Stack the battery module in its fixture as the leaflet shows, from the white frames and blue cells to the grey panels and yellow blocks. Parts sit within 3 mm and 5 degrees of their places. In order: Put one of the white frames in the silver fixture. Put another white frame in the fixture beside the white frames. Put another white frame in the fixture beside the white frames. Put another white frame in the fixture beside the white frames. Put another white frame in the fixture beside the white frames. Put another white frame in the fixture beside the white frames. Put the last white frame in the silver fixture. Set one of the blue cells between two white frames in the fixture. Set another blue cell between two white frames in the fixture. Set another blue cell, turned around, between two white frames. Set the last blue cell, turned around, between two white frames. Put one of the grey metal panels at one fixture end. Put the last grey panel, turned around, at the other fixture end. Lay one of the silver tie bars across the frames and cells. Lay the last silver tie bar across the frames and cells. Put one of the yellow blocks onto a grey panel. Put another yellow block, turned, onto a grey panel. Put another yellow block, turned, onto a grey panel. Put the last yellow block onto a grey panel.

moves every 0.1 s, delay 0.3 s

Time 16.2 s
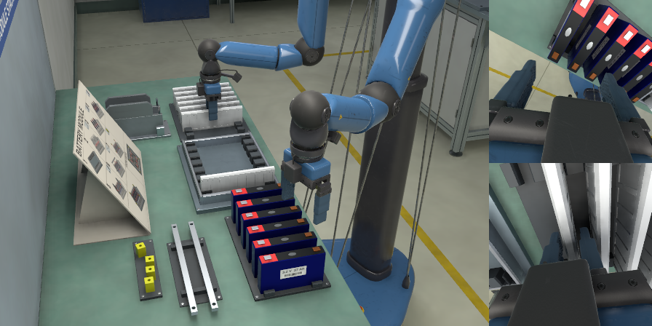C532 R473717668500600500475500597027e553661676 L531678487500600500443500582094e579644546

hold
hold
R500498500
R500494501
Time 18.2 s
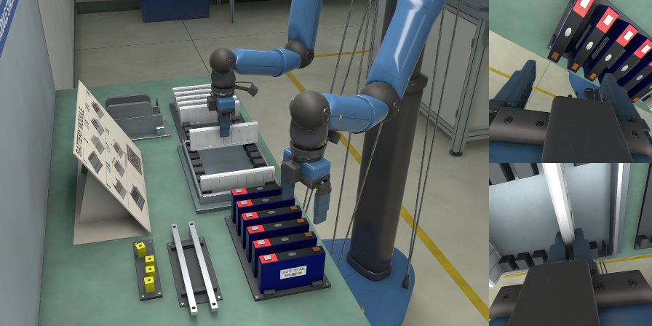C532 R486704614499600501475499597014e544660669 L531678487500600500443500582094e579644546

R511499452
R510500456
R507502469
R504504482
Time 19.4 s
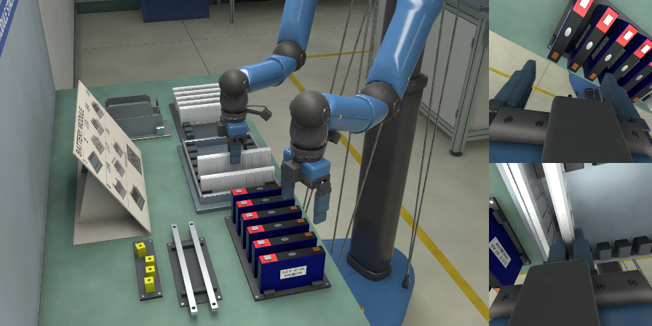C532 R493705579500600500475500597014e535655648 L531678487500600500443500582094e579644546

R500508500
R500510501
R500513501
R500513500
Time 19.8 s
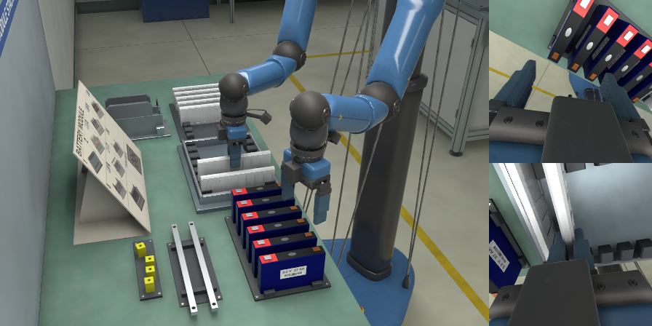C532 R493708579500600500475500597014e535655648 L531678487500600500443500582094e579644546

R500510500
R500505500
hold
hold
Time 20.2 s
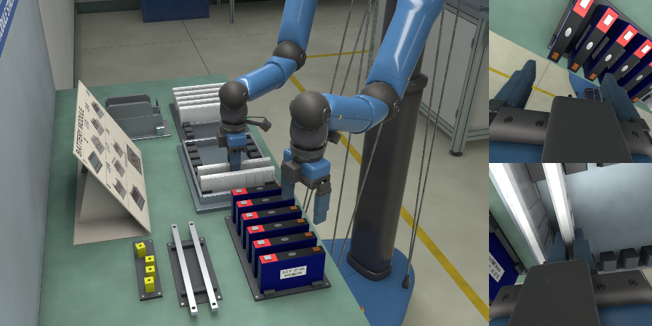C532 R493714579500600500475500597014e535655648 L531678487500600500443500582094e579644546

R500499500
hold
hold
hold
R500500500500500500514
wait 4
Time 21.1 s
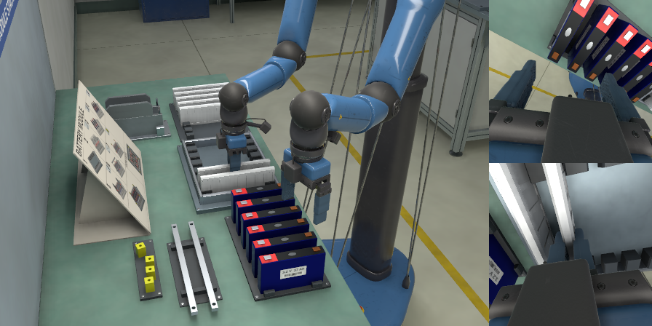C532 R493715579500600500475500597014e535655648 L531678487500600500443500582094e579644546

hold
R501498501
R501494501
R501488500
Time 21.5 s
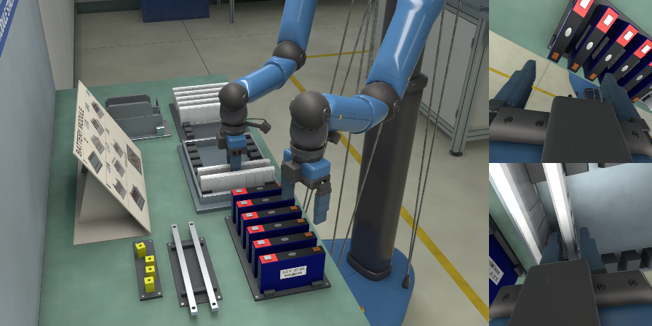C532 R493715579500600500475500597028e534655648 L531678487500600500443500582094e579644546

R501478500
R499472506
R495474522
R491482538
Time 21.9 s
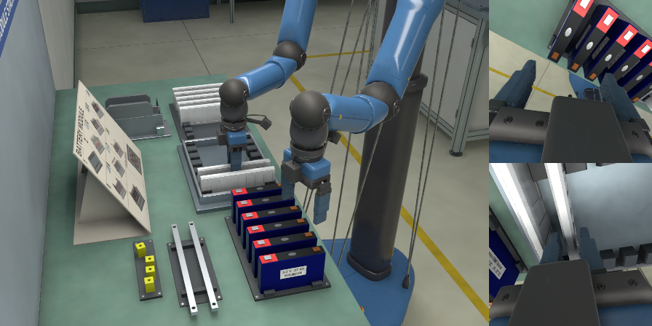C532 R493711579500600500475500597028e535655648 L531678487500600500443500582094e579644546

R489492547
R488499550
R489501551
R489501550
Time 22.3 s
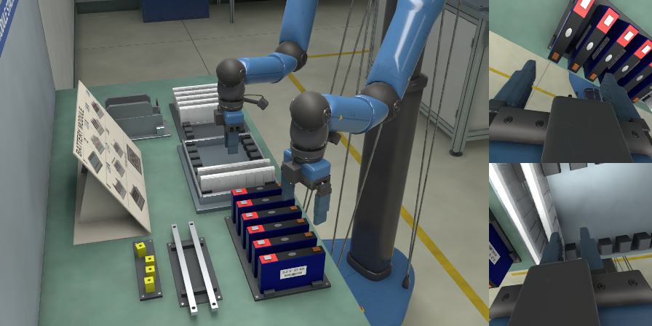C532 R491701590499600500475500597028e536657653 L531679487500600500443500582094e579644546

R488501549
R488501550
R489500550
R489500550
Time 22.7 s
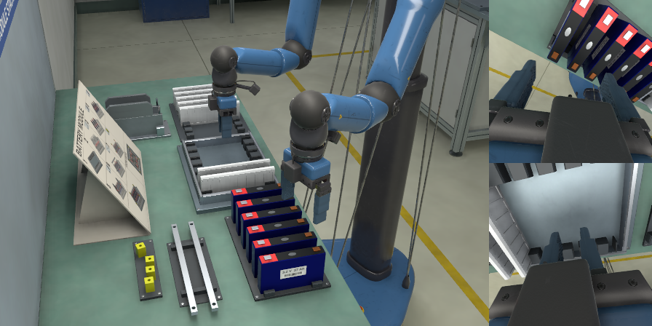C532 R486701613500600499475501597028e542660666 L531678487500600500443500582094e579644546

R488501551
R488501551
R489501550
R488501550501500500500
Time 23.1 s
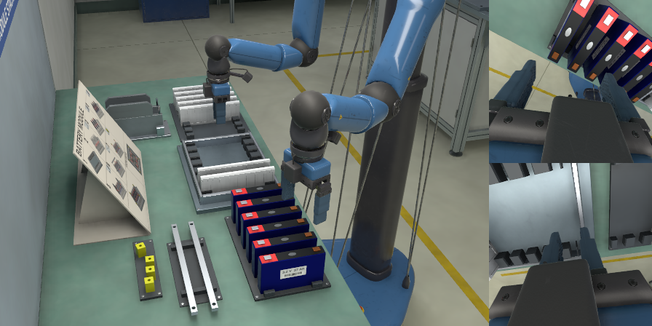C532 R481701635500600499475501597028e548661673 L531678487500600500443500582094e579644546

R488500550
R489500549
R489502546
R490504540
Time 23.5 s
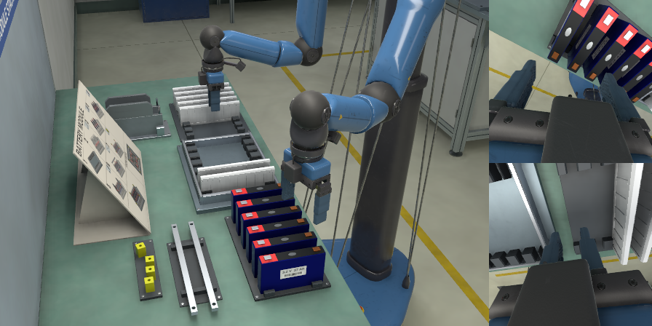C532 R475701659500600499475501597028e551661675 L531678487500600500443500582094e579644546

R494505527
R497505514
R498503506
hold
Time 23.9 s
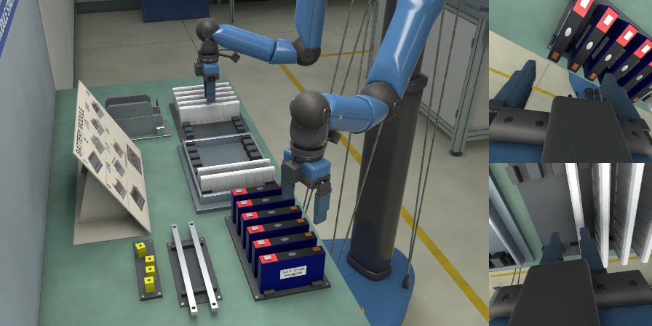C532 R472702675500600499475501597028e550661675 L531678487500600500443500582094e579644546

hold
hold
R500507500
R500514500
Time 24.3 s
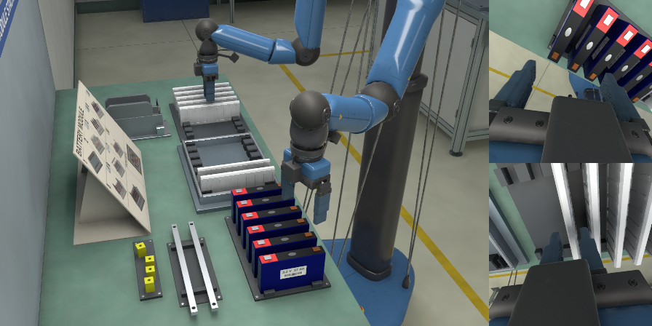C532 R471703677500600500475500597028e549661676 L531678487500600500443500582094e579644546

R501521500
R501524500
R500522500
R500516500
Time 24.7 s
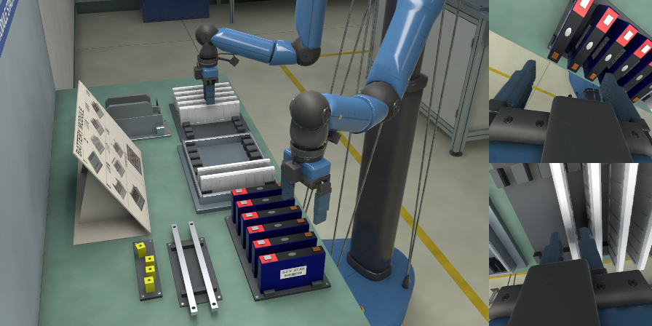C532 R471708677500600500475500597028e550661675 L531678487500600500443500582094e579644546

R500508500
hold
hold
hold
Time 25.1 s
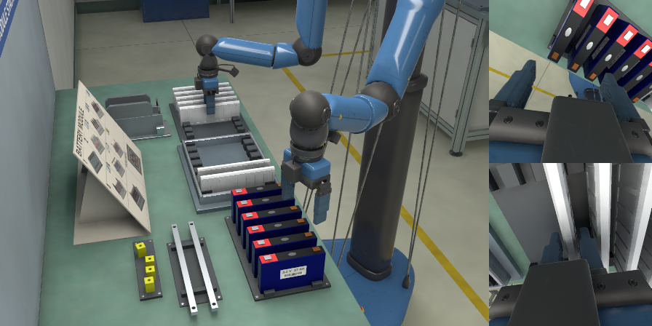C532 R471717677500600500475500597028e551661675 L531678487500600500443500582094e579644546

R501500500
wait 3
R501500500500500500479
hold
R500499500
hold
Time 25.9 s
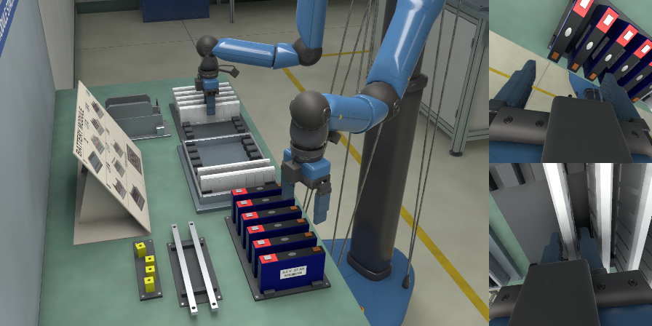C532 R471717677500600500475500597028e551661675 L531678487500600500443500582094e579644546

hold
hold
R500500500
R500497500
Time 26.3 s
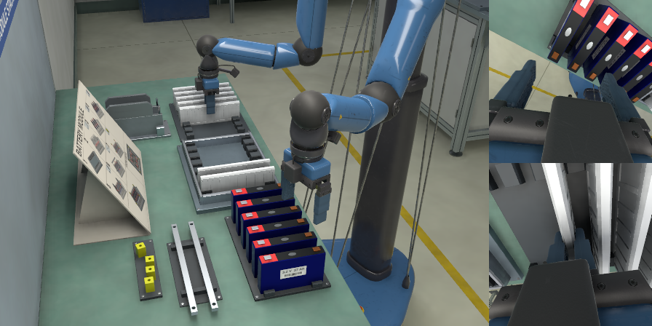C532 R471716677500600500475500597015e551661675 L531678487500600500443500582094e579644546

R500491500
R500483500
R502479491
R506478475
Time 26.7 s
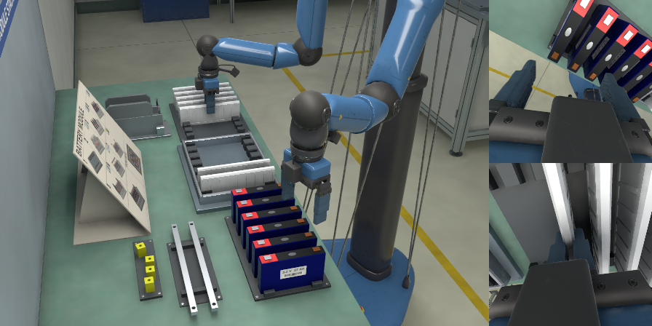C532 R471715677500600500475500597014e551661675 L531678487500600500443500582094e579644546

R510482462
R511491454
R512497450
R512498449
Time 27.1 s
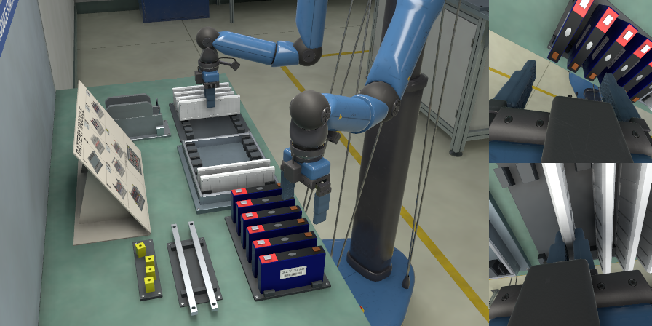C532 R472708672500600500475500597014e551661675 L531678487500600500443500582094e579644546

R511498450
R511498450
R512498450
R512498450
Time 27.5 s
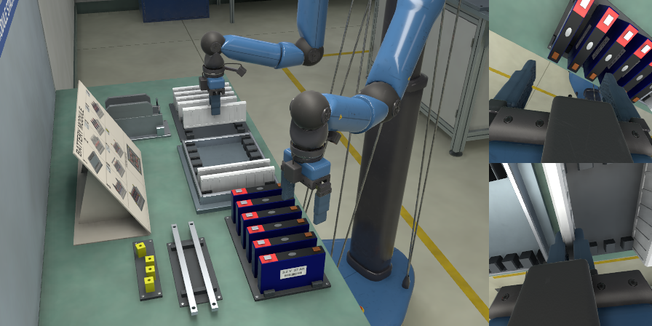C532 R477705651500600501475499597014e552661676 L531678487500600500443500582094e579644546

R512498450
R512498449
R512498449
R512497449
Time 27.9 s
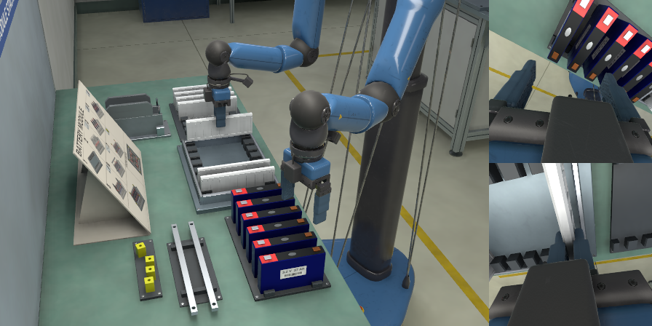C532 R482704629500600501475499597014e547661673 L531678487500600500443500582094e579644546

R511498451
R510499454
R509501463
R506503476
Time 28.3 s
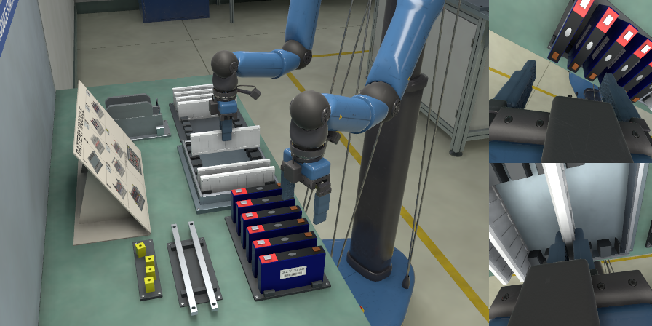C532 R487704606500600501475499597013e541659664 L531678487500600500443500582094e579644546

R503504488
hold
hold
hold
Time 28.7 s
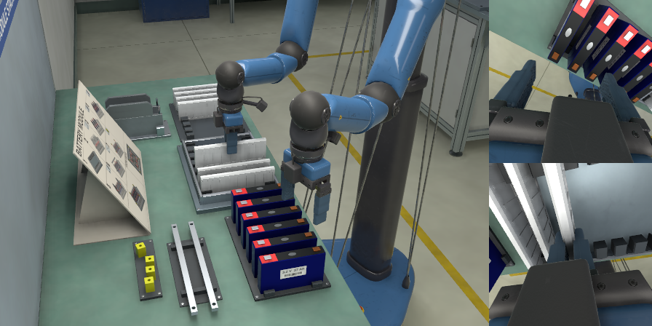C532 R491705590500600501475499597014e537657655 L531679487500600500443500582094e579644546

R500499500
hold
hold
R500499500
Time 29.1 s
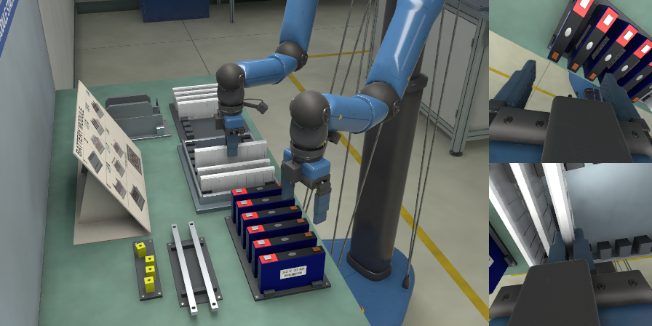C532 R491705589500600500475500597014e537657654 L531678487500600500443500582094e579644546

R499499500
hold
hold
hold
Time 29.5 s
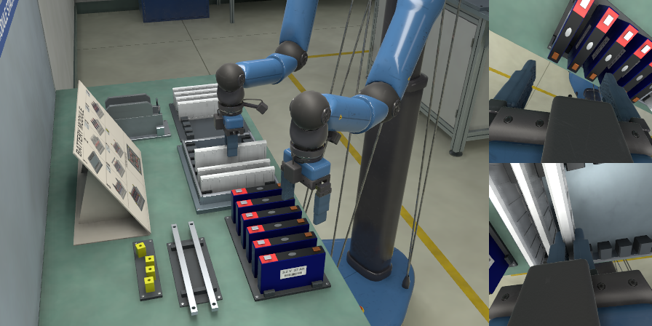C532 R491705589500600500475500597014e536657654 L531678487500600500443500582094e579644546

R501503500
R501506501
R501508501
R500508501
R500511500
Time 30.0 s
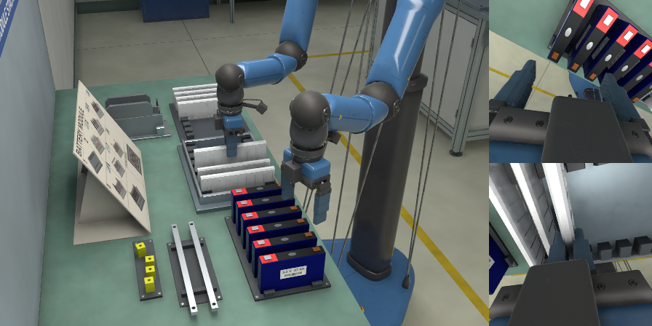C532 R491706589500600500475500597014e536657654 L531678487500600500443500582094e579644546

R500513500
R500512500
R500510500
R501505500
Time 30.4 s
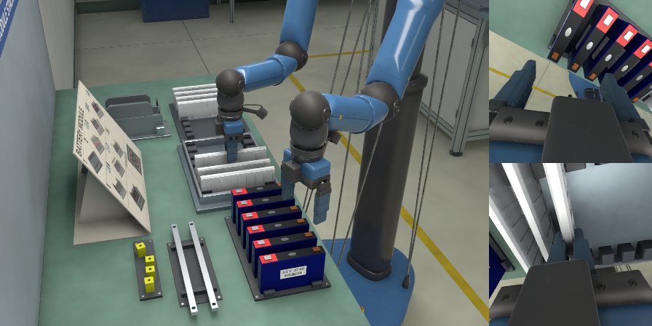C532 R491710589500600500475500597013e537657655 L531678487500600500443500582094e579644546

R501504501
hold
hold
R500500499
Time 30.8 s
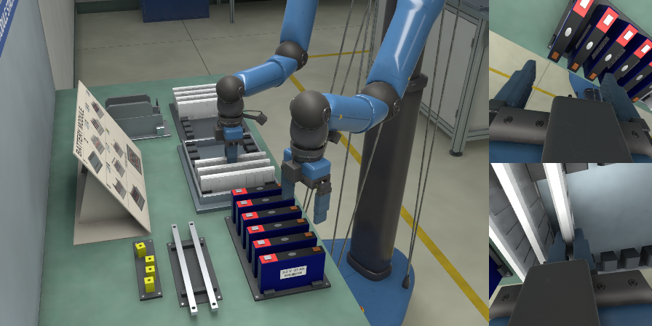C532 R491714589500600500475500597013e537657655 L532678487500600500443500582094e579644546

hold
hold
hold
R500499500
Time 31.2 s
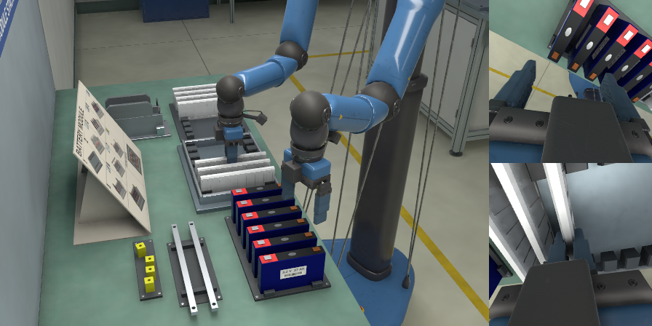C532 R491714589500600500475500597013e537657655 L531678487500600500443500582094e579644546

hold
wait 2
R500500500500500500515
hold
hold
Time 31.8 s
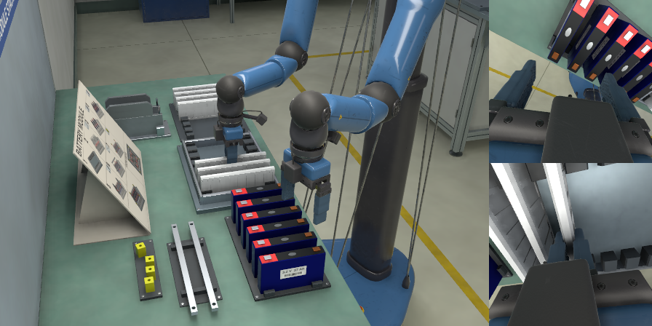C532 R491714589500600500475500597013e537657655 L531678487500600500443500582094e579644546

hold
hold
hold
R501499500
R501497501
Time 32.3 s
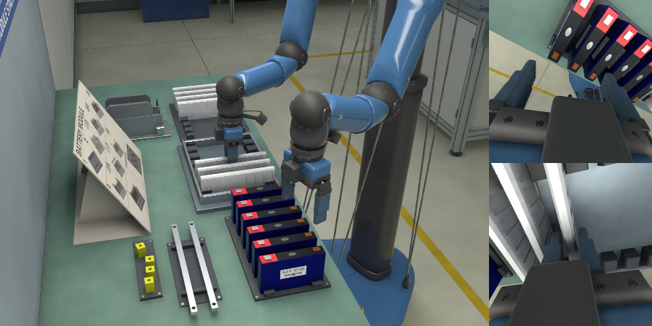C532 R491714589500600500475500597028e537657655 L531678487500600500443500582094e579644546

R501492501
R500482501
R499473504
R495474519
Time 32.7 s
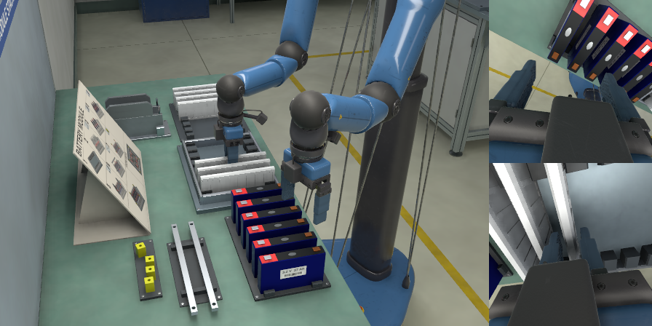C532 R491713589500600500475500597028e537657655 L531678487500600500443500582094e579644546

R492480534
R490490544
R489497549
R488500550
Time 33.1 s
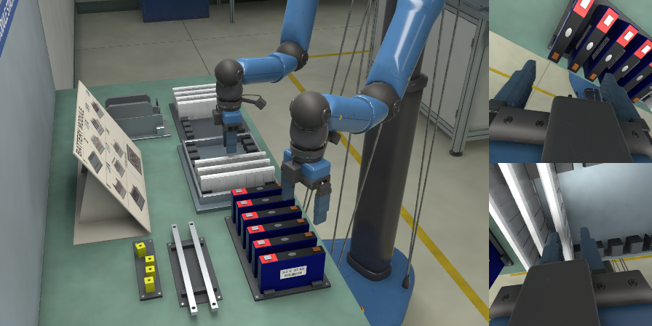C532 R490703595500600500475500597028e537658656 L531679487500600500443500582094e579644546

R488501550
R488501550
R488501550
R489501549
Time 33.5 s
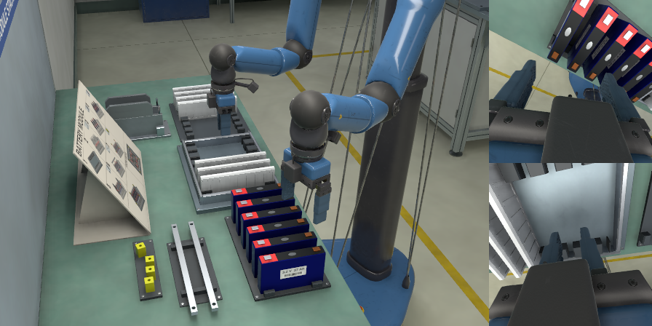C532 R485701616500600499475501597028e542660667 L531678487500600500443500582094e579644546

R489501550
R488500550
R487500550
R488501550
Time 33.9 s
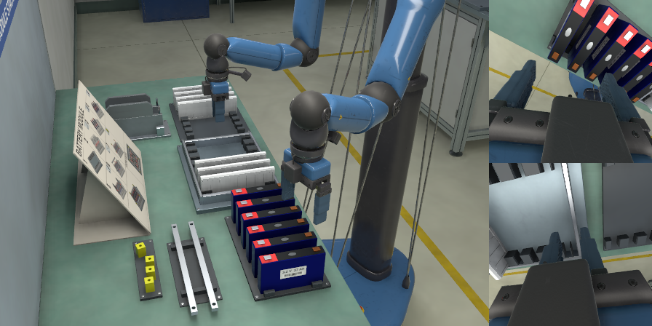C532 R480701638500600499475501597028e548661674 L531678487500600500443500582094e579644546

R488501550
R488501550
R488501549
R489501547
